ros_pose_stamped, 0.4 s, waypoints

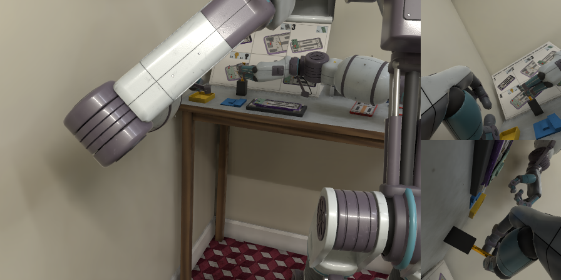R 687 352 916, 66 75 -6, -75 66 0, 4, tips 21 44 153, 34 69 155, 9 68 154. L 497 476 919, 79 -10 -60, -61 0 -80, 3, tips 24 -41 133, 27 -75 135, 9 -54 93. Base. Camera -870 237 1254, 92 13 -37, 16 -99 3
right_pose: {position: {x: 0.6873, y: 0.3520, z: 0.9158}, orientation: {x: -0.301, y: 0.663, z: 0.282, w: 0.625}}
right_gripper: {position: 0.0041}
right_thumb: {thumb_x: 0.0213, thumb_y: 0.0441, thumb_z: 0.1530}
right_index: {index_x: 0.0336, index_y: 0.0687, index_z: 0.1548}
right_middle: {middle_x: 0.0088, middle_y: 0.0685, middle_z: 0.1540}
left_pose: {position: {x: 0.4965, y: 0.4756, z: 0.9191}, orientation: {x: -0.618, y: 0.647, z: -0.345, w: 0.282}}
left_gripper: {position: 0.0027}
left_thumb: {thumb_x: 0.0240, thumb_y: -0.0414, thumb_z: 0.1329}
left_index: {index_x: 0.0268, index_y: -0.0746, index_z: 0.1349}
left_middle: {middle_x: 0.0086, middle_y: -0.0543, middle_z: 0.0926}
base: {forward: 0.0000, left: 0.0000, turn_left: 0.000}

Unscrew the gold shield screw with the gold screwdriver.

right_pose: {position: {x: 0.6879, y: 0.3519, z: 0.9299}, orientation: {x: -0.301, y: 0.663, z: 0.281, w: 0.625}}
right_gripper: {position: 0.0000}
right_thumb: {thumb_x: 0.0225, thumb_y: 0.0590, thumb_z: 0.1485}
right_index: {index_x: 0.0318, index_y: 0.0601, index_z: 0.1518}
right_middle: {middle_x: 0.0083, middle_y: 0.0635, middle_z: 0.1518}
left_pose: {position: {x: 0.4964, y: 0.4754, z: 0.9191}, orientation: {x: -0.618, y: 0.647, z: -0.345, w: 0.282}}
left_gripper: {position: 0.0031}
left_thumb: {thumb_x: 0.0240, thumb_y: -0.0415, thumb_z: 0.1324}
left_index: {index_x: 0.0267, index_y: -0.0751, index_z: 0.1350}
left_middle: {middle_x: 0.0086, middle_y: -0.0544, middle_z: 0.0920}
